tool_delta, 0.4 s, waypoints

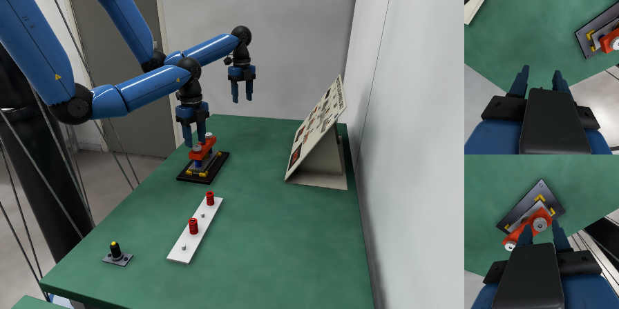R -131 384 842, 0 100 0, -73 0 -69, 42. L 30 321 1094, 0 100 0, -90 0 -44, 50. Base. Camera 512, -1 46 89, 100 3 0

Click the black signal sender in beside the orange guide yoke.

R515542480499500468500 L501500499 B500500500
